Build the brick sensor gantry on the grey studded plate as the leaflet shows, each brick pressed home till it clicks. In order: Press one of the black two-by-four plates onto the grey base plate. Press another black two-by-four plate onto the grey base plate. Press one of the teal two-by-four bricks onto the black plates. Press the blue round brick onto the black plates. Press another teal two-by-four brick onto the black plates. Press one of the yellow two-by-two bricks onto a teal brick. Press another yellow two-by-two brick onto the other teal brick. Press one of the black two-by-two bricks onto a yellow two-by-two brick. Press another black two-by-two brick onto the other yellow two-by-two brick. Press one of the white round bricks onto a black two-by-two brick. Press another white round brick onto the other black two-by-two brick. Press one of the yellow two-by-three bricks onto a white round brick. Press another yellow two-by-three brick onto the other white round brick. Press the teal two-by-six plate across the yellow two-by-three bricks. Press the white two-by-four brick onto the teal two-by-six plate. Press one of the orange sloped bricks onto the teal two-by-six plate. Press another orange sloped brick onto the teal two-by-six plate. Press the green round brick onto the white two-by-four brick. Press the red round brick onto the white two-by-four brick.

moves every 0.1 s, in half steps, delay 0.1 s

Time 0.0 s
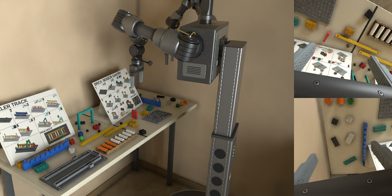C521 R545637785500600500459500409110e580515776 L488647685500600500459500409110e472546635

hold
B498500505
B493500517
B486500534
R499496494 L501498494 B480499549
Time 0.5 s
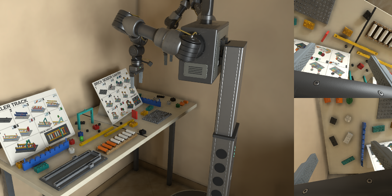C521 R540637783500600499464500407110e576515775 L488648680500600499464499407110e475546628

B475499561
L502498490 B472498566
R501498496 B471498569
B472498566
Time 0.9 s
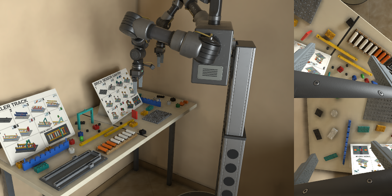C521 R525636767500600500480500402110e564515768 L491647657500600500480500402110e484545609

B475499559
L499500504 B478499550
B485499536
R500500502 L498500502 B492500520
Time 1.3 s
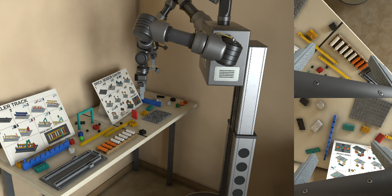C521 R513636751500600500498500400110e548515756 L499647636500600500498500400110e503546584

R499502504 B500500509
L497502505 B511500512
B523500524
R490502498 B535501538
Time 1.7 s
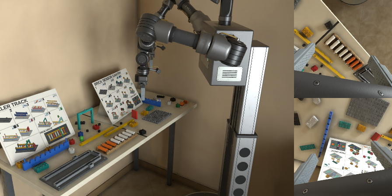C521 R507636748499600500501500400110e545515755 L497647633500600499501499400110e503546581

B545502550
L488504489 B553503558
L494502491 B559503564
R497500495 B562504567
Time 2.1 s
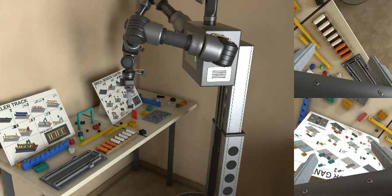C521 R462637724500600500519500402110e497515738 L473647609500600500519500402110e489545559

B563504570
B562504567
B560504564
B552503556
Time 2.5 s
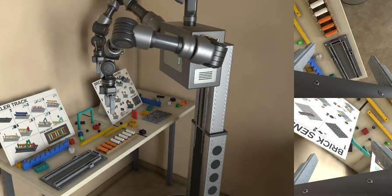C521 R419637689500600500539500408110e450515709 L453647579501600500539500408110e480545533

B545502548
R507496504 B534501536
B522501525
R510496510 L508494510 B510501512
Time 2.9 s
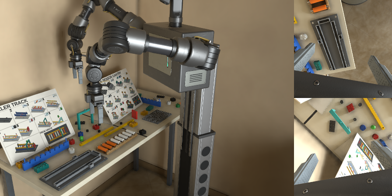C521 R397637665501600500549500413110e427515689 L444648559501600500549500413110e476545517

R510496510 B503500498
B503500487
B506500476
L496502501 B509500466
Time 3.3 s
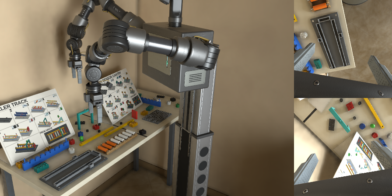C521 R399636669500600500547500412110e427515690 L444647562500600500548500412110e474545518

R494504499 B511500456
B513500447
R503500505 B516500439
L503498505 B517499432
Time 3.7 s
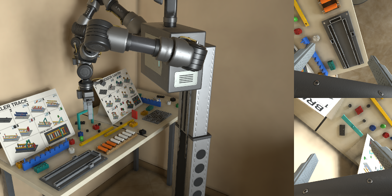C521 R404637689500600500533500406110e436515707 L430647576500600500533500406110e453546529

B519499425
R500502502 B520499423
B521499421
R500500500 L500500500 B521499418
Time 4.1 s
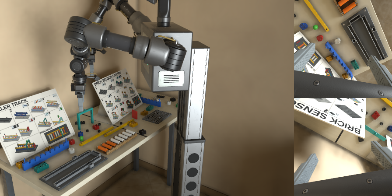C521 R417637716500600500511500401110e453515726 L418647600500600500511500401110e430546549

B521499418
B520499419
B519499423
B518499427
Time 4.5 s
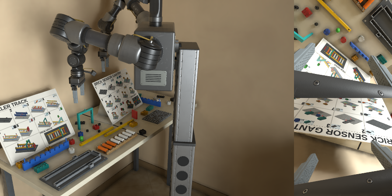C521 R435637737500600500490500401110e469515738 L411647624500600500490500401110e414546568

B517499434
R498498498 B515499440
R498498498 B513499450
L500500498 B511499460
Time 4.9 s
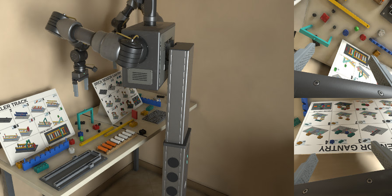C521 R454637753500600500471500404110e489515748 L410647646500600499471500404110e402546592

B508500471
R498498498 L499500496 B505500482
R497498495 B502500493
L499498494
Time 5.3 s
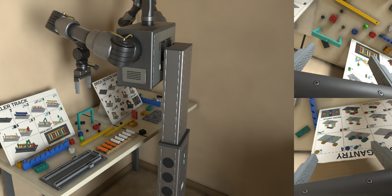C521 R463637759500600500464500407110e499515751 L410647656500600499464499407110e397546604

hold
hold
hold
hold
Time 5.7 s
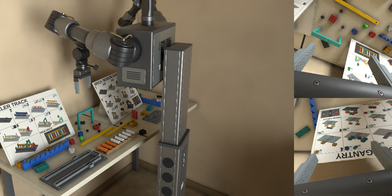C521 R462636758500600500464500407110e498515751 L410647655500600500464500407110e397545604

hold
R502498500
R504494503
R507492506500498502500
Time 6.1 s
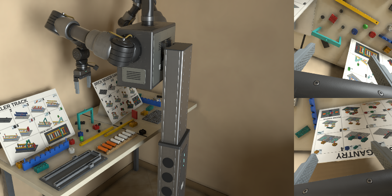C521 R463636758500600500464500407110e499515751 L410647655500600500464500407110e397545604

R511490508
R514488511499498504500
R520484514501498504500
R523482517501496504500e546494505
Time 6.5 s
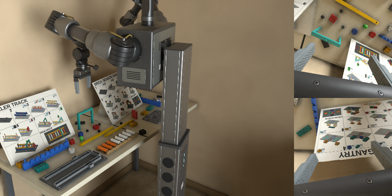C521 R465634761498600500465499406110e504513751 L410647655500600500464500407110e397545604

R525480515499494504500e550496506
R527482516499494506500e556498507
R530482514499494506500e560500506
R530484512498492508500e564502507
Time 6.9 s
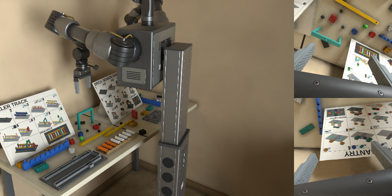C521 R470630764494600499469497405110e515513753 L410647655500600500464500407110e397545604

R533484511496490507500e568506506
R533486507496490509500e573508505
R532490503496488511500e576516505
R531494496494486511500e578522506
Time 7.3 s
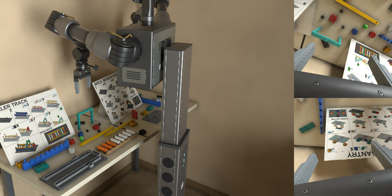C521 R477627765487599496477493403110e529514754 L410647655500600500464500407110e397545604

R530498492494482511500e576532507
R525502487491480513500e574538507
R519506479491478516500e574542507
R512510472490476518500e570552508 L500500500
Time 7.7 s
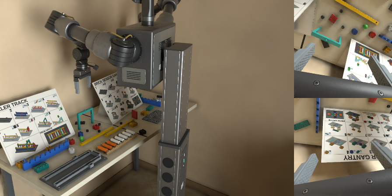C521 R481627764481598489488487402110e541519755 L410647655500600500464500407110e397546604

R507514467490472518500e565560511
R498516461490470520500e557568512
R491516455492466521500e549570512
R482516447491462525500e540576512
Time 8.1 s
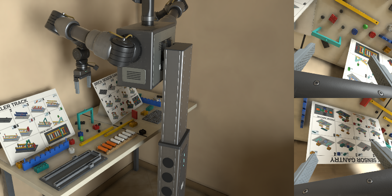C521 R482630757471593478510480402110e554531757 L410647655500600500464500407110e397545604

R473512441491458525500e529580516
R466510436492456527500e519582516
R459506432494452529500e507582518
R453504429496450532500e492578519
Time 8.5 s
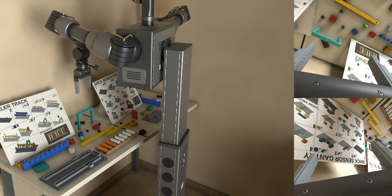C521 R476633744463584462545480413110e560550761 L410647655500600500464500407110e397546604

R450498426497446532500e481576523
R448492424499444533500e469570524
R448484426503442533500e456560524
R450480424505440536500e449550520
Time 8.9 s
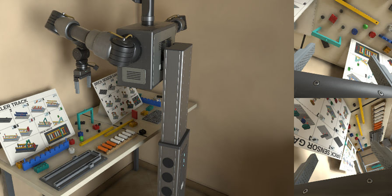C521 R467632731462576448574491433110e557561764 L410647655500600500464500407110e397545604

R452476425507438536500e443546521
R456472428509438535500e432536521
R461468433513438535500e427520518 Le500500500
R466466438516438534500e423504517
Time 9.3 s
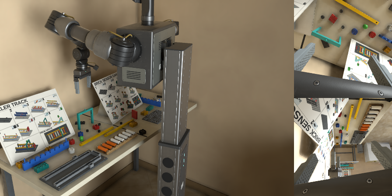C521 R458627717468571437594515469110e545570768 L410647655500600500464500407110e397545604

R471464441517436534500e419496516
R476464448518438532500e422480511
R481464455520438531500e421470506
R485464462523440529500e425460505
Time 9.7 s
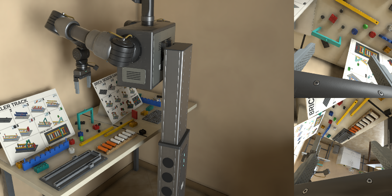C521 R453620706480573434592538513110e530570770 L410647655500600500464500407110e397546604

R490466469525440528500e427452499
R493466476525442526500e432444494
R495466485526446524500e441438490
R498468491526448522500e451432488
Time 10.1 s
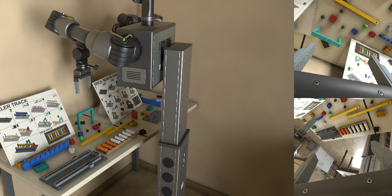C521 R451613700492582443566547558110e513557770 L410647655500600500464500407110e397545604

R500468498529450518500e454426484
R503468505529454516500e461426480
R504468509528456514500e468428477
R506470511528460512500e477426475
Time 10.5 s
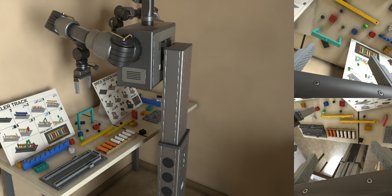C521 R451607701498591458537540584110e505543766 L410647655500600500464500407110e397546604

R505468515527462510500e481426472
R507470518527466508500e488428471
R506470520525470507500e492434470
R508470520524474505500e496438471
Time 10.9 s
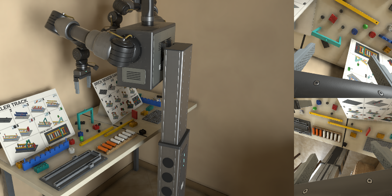C521 R452601704500596472516527595110e503533762 L410647655500600500464500407110e397546604

R508472522522476504500e500442469
R508472520522478502500e502446472
R508474520520482502500e504452472
R507476518518484502500e505458475
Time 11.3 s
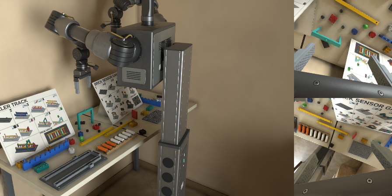C521 R454596708500599487500513599110e503521756 L410647655500600500464500407110e397546604

R507478516514486501500e506464479
R505482513512488500500e506470481
R506484511510492500500e505476485
R504488509508494500500e505482487
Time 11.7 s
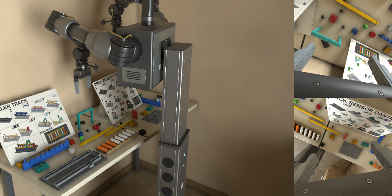C521 R455591711500600497490503599110e504513751 L410647655500600500464500407110e397546604

R503492507506496499500e504486493
R502496502
hold
hold
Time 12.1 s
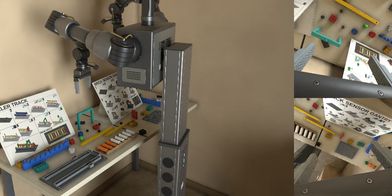C521 R455590712500600500488500599110e504511750 L410647655500600500464500407110e397546604

R498502498500500500460 L500496498500498500500
R485514485500500500460 L504476489500484500500
R468530469500500500460 L507452475500466500500
R450552453500500500460 L508436463500448500500
R438570442500500500460 L507432455500438500500
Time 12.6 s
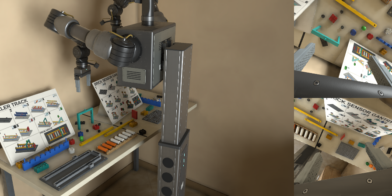C521 R453593710500600500488500599081e499511748 L411643653500600500474500403110e396543601

R432580441500500502469e388526467 L507436455500432500500
R430586443e388532461 L508438459500432500500
R431588449500500502500 L510440463500432498500
R430592451 L511440466500432498500
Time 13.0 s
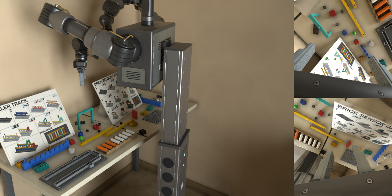C521 R438610697500600500488500599039e472518740 L413628644500600500524500403110e394533590

R429592457 L509444465500432500500
R427594458 L510444463498430500500
R428596465 L508444463498430500500e506458460
R429598469 L510444463500432498500e517440457
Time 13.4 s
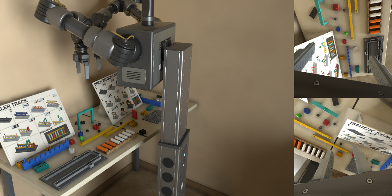C521 R426626689501600500488500599039e458528733 L415619638500600500561500420110e393529584

R432600474 L510442463500432500500e519440455
R433602478 L512440462500432500500e516452454
R436604485 L512440462500432500500e514462452
R435606489 L510438461500432498500e514462450
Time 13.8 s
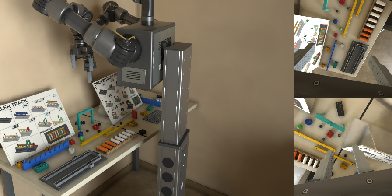C521 R412648683501600500488500599039e442547723 L417606629499600500592501461110e397516572

R438610493 L508436459498434498500
R441610498 L509436457498438498500
R447612501 L510450463498452500500e524462454
R450612504e481604461 L509466475500468500500e530462465
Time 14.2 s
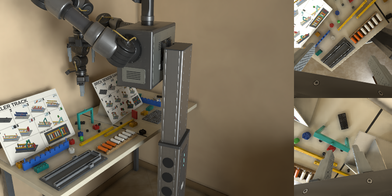C521 R401667681501600500488500599039e436560716 L418595622500600500600500500110e399511564

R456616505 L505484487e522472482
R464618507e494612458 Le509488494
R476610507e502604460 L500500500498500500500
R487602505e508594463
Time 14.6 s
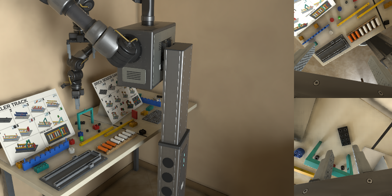C521 R392689682501600500488500599039e433581707 L420590619500600500599500514110e403505559

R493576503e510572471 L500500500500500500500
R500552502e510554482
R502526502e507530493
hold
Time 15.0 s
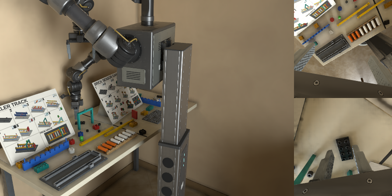C521 R391705682500600500488500599039e435596701 L419590619500600500599500514110e404506559

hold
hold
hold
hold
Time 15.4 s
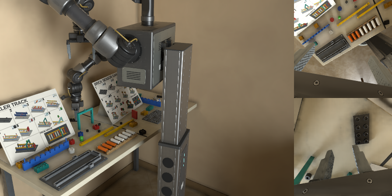C521 R391707682500600500488500599039e435598701 L419590619500600500599500514110e404506559

R500500500
R500484500
R500456500
R500422502500508500500
R500400500500522500500
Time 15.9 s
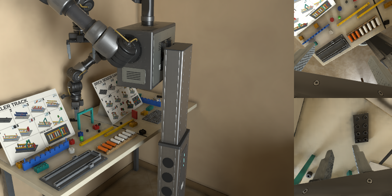C521 R391701682500600500488500599039e435592705 L419590619500600500599500514110e404506559

R502388498500540500500
R503382495500556500500
R506382491500566500500
R511388486500570498500
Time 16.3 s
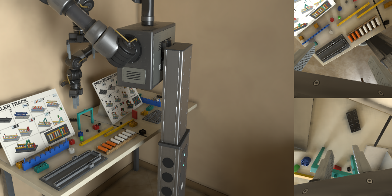C521 R391682682499600500512500599039e435582712 L419590619500600500599500514110e404506559

R517396475498570498500e498426512
R524404464498570498500e498416500
R530412455500572498500e496416489
R533420450500572498500e497428485
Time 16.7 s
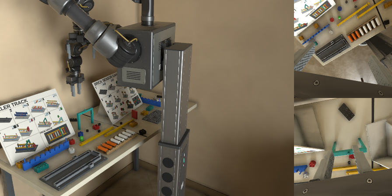C521 R395659677499600500561500579039e435564715 L419590619500600500599500514110e404506559

R519432457500572498500e498434481
R491446474498572500500e496454479
R465470503498572500500e495482483
R448494536498572498500
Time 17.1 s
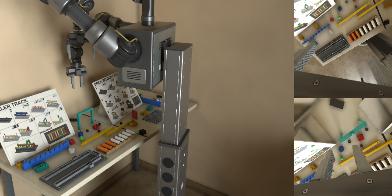C521 R397648670499600501588500547039e435555712 L420590618500600500599500514110e403506559

R448508563500570498500e500510502
R459510579500572500500e505502513
R475514583500570500500
R491532576500570500500
